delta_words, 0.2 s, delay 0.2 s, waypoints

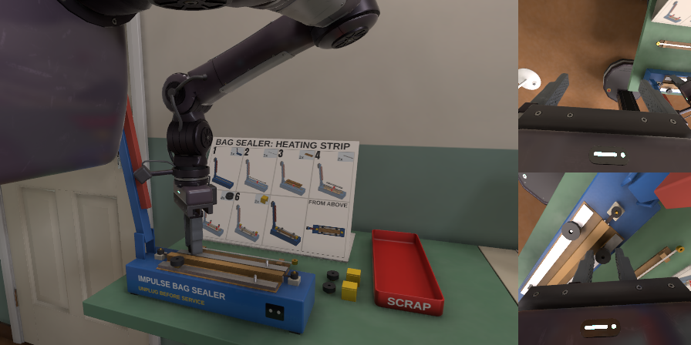R -128 254 603, -1 100 0, -45 0 89, 32. L -388 -5 804, 0 100 0, 94 0 -34, 110. Base. Camera 341, 0 18 98, 100 0 0

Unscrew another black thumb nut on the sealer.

R right 0 cw 47 L right 1 tipaway 0 B500500500
